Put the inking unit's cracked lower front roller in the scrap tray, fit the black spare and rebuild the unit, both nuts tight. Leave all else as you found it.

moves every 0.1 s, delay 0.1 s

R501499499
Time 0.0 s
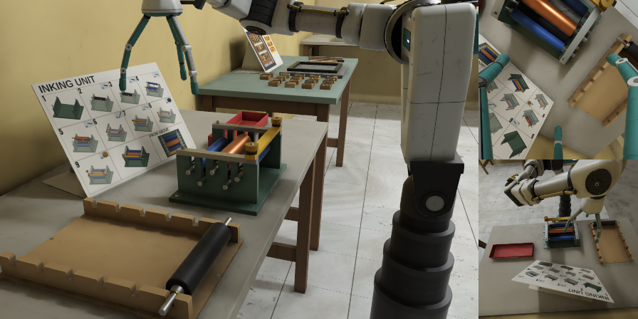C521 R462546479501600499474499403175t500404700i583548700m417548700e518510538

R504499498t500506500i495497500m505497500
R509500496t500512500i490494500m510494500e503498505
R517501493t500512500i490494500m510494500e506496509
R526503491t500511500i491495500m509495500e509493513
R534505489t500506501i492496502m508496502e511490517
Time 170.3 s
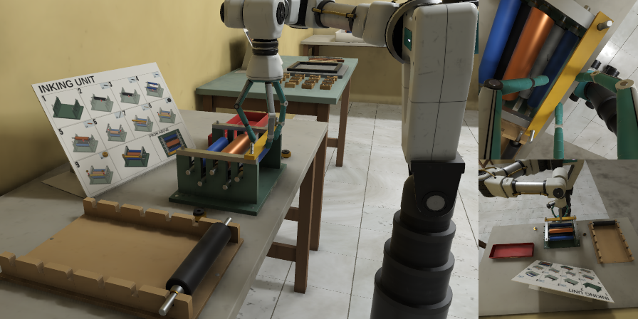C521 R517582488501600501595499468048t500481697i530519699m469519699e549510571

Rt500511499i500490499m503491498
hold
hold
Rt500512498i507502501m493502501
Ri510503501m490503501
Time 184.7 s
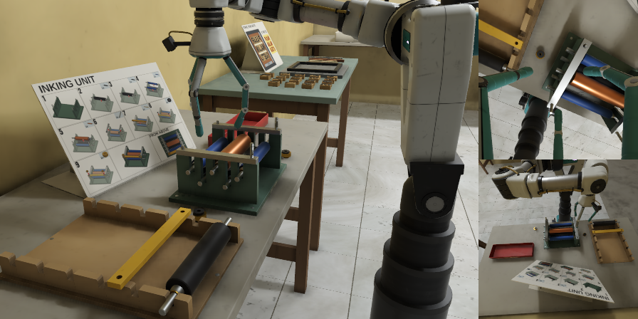C521 R488567466499600501534500594097t500445699i547527699m453527700e524504546

R505545507
R504539505
R502527502
R502517501
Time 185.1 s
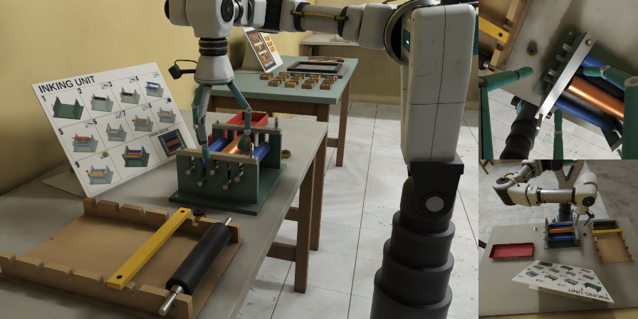C521 R489582468500600501532499595097t500445699i547527699m453527700e525512549

R500507499
hold
hold
hold
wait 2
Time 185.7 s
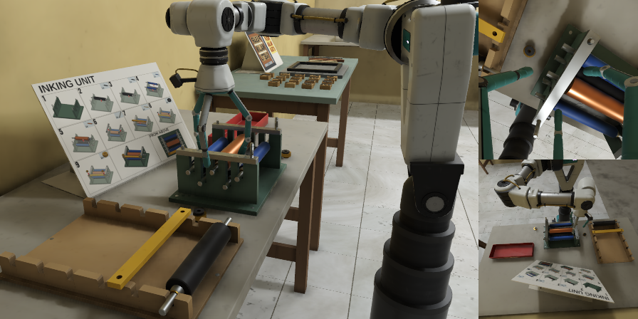C521 R489584468500600501532499595097t500445699i547527699m453527700e525513549

hold
R500499498
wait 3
R501500499
R500501500
hold
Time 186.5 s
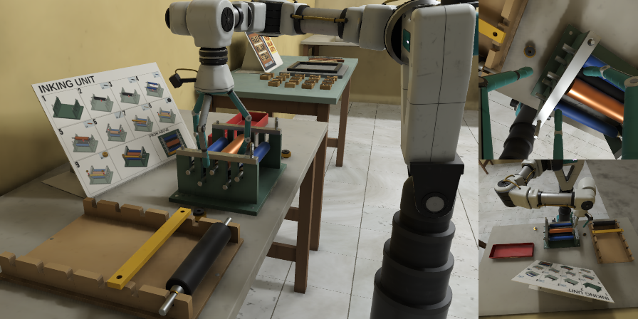C521 R489584468500600501532499595097t500445699i547527699m453527700e524514549

hold
hold
Rt500513500i489494500m510494500
Rt500512501i487493500m514492500
Rt500518499i487493500
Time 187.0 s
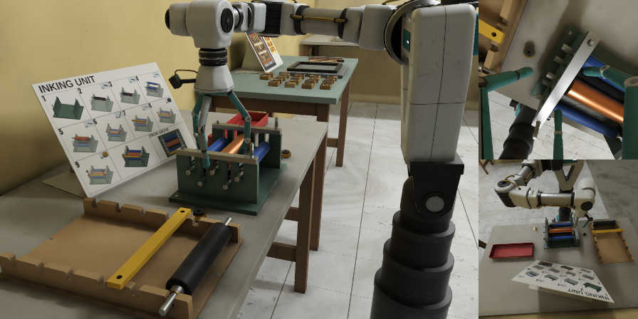C521 R489585468500600501532499595084t500452699i542524699m458524700e525514549

Rt500516498
Rt500516498
Rt500512499m501499500
Rt500511500
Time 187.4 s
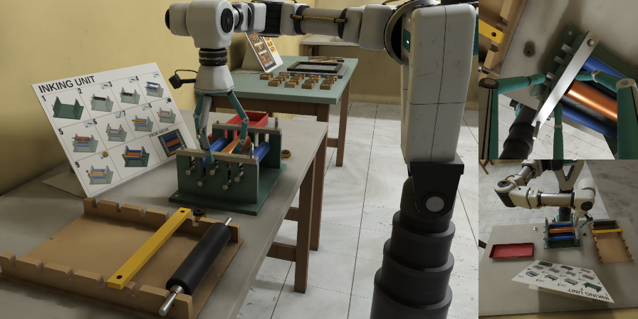C521 R489585468500600501532499595057t500473698i533520699m466520700e525514549

Rt500511499
Rt500511499
Rt500512498
Rt500511498
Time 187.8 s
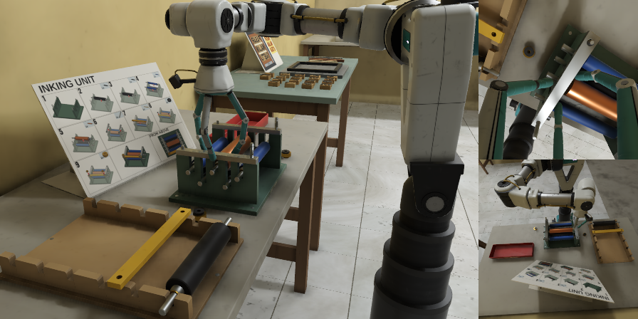C521 R489585468500600501532499595048t500487697i533520699m467519700e525514549

Rt500511498
Rt500511497i500498500
Ri499496500m502497499
Ri499494500m502495499
Ri499493500m503493499
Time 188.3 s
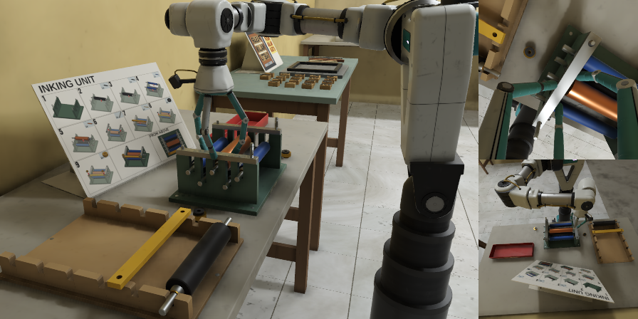C521 R489585468500600501532499595044t500491697i533520700m467520699e524514549

Ri498491500m503491499
Ri498490499m503490499
R501499499
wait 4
R500497498
R500496498
R500494498
R500492498
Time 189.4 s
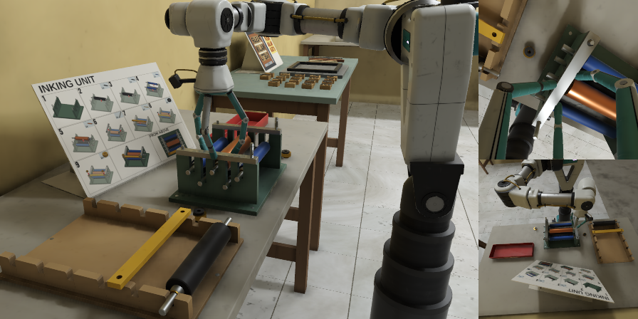C521 R488584468500600501532499595044t500491697i533519700m467519699e524513549

R501490498
R501490498
hold
R501494499
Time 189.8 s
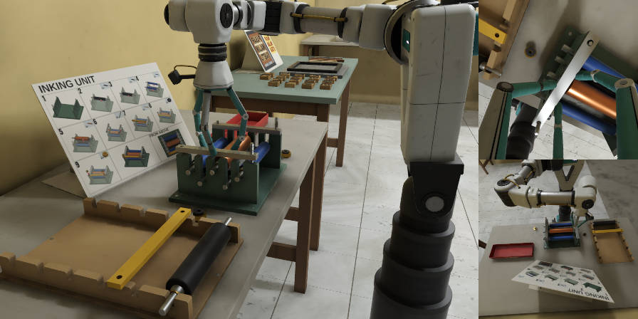C521 R488582468500600501532499595044t500491697i533519700m467519699e524512548

hold
hold
hold
R501495499
R500492499
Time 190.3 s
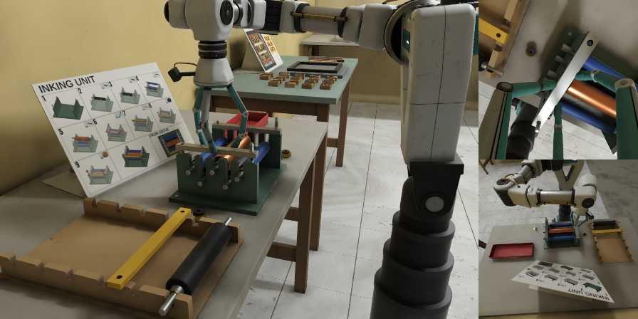C521 R488581468500600501532499595044t500491697i533519700m467519699e524512548

R500489498
R500487498
R501486499
R501485499i499501499m501500500
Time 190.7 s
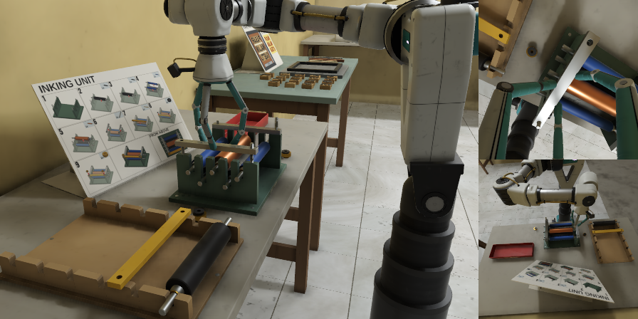C521 R488578468500600501532499595044t500491697i533518700m467519700e524510548

R501484499
R500484499
R501486499i499496499m501496499
R501489500i499491499m501493499
